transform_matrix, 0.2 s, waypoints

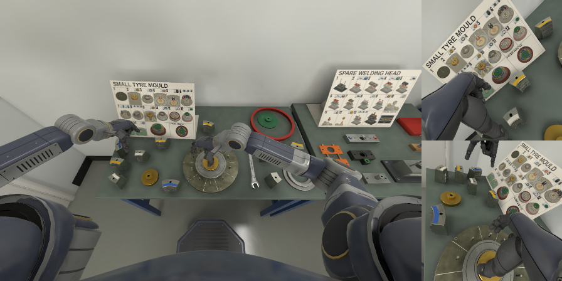R 403 41 130, -18 15 -97, 67 74 0, 74, tips 15 2 124, 24 92 126, 6 91 126, -10 40 66, -21 39 60. L 473 342 172, 0 0 -100, -99 17 0, 63, tips 15 8 124, 15 -97 126, 6 -43 74, -10 -40 66, -21 -39 59. Base. Head 0 56. Camera 105 1 704, 56 0 -83, 0 -100 0
right matrix: -0.722 0.669 -0.176 0.403 0.652 0.743 0.153 0.041 0.233 -0.004 -0.972 0.130; gripper: 0.074; thumb: 0.015 0.002 0.124; index: 0.024 0.092 0.126; middle: 0.006 0.091 0.126; ring: -0.010 0.040 0.066; little: -0.021 0.039 0.060
left matrix: -0.172 -0.985 0.003 0.473 -0.985 0.172 -0.003 0.342 0.002 -0.003 -1.000 0.172; gripper: 0.063; thumb: 0.015 0.008 0.124; index: 0.015 -0.097 0.126; middle: 0.006 -0.043 0.074; ring: -0.010 -0.040 0.066; little: -0.021 -0.039 0.059
base: 0.000 0.000 0.000
head: 0.002 0.972

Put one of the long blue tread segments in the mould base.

right matrix: -0.557 0.824 -0.100 0.379 0.814 0.566 0.134 0.077 0.167 -0.007 -0.986 0.135; middle: 0.006 0.091 0.125; ring: -0.010 0.040 0.065
left matrix: -0.172 -0.985 0.003 0.472 -0.985 0.172 -0.003 0.342 0.002 -0.003 -1.000 0.172; thumb: 0.014 0.008 0.124; index: 0.015 -0.101 0.125; middle: 0.006 -0.043 0.073; little: -0.021 -0.039 0.060
